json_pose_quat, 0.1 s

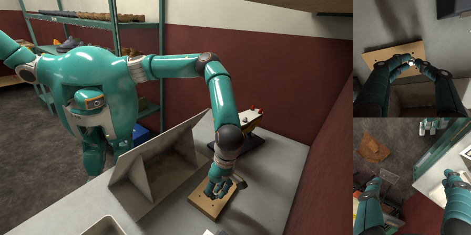R 365 -306 468, 0 0 -100, 0 100 0, 126, tips 0 -75 146, 12 74 147, -12 74 147. L 483 511 84, 0 0 -100, 50 -86 0, 8, tips 0 13 145, 12 -10 146, -12 -13 147. Base. Camera 850 334 600, -86 8 -51, 7 100 4
{"right": {"position": [0.365, -0.306, 0.468], "rotation": [0.001, 0.000, 1.000, 0.000], "gripper": 0.126, "thumb": [0.000, -0.075, 0.146], "index": [0.012, 0.074, 0.147], "middle": [-0.012, 0.074, 0.147]}, "left": {"position": [0.483, 0.511, 0.084], "rotation": [0.001, 0.966, 0.260, 0.000], "gripper": 0.008, "thumb": [0.000, 0.013, 0.145], "index": [0.012, -0.010, 0.146], "middle": [-0.012, -0.013, 0.147]}, "base": [0.000, 0.000, 0.000]}

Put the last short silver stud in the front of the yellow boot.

{"left": {"position": [0.479, 0.517, 0.122], "rotation": [0.000, 0.911, 0.412, 0.000], "gripper": 0.000, "thumb": [0.000, 0.006, 0.142], "index": [0.012, -0.005, 0.144], "middle": [-0.012, -0.005, 0.144]}}
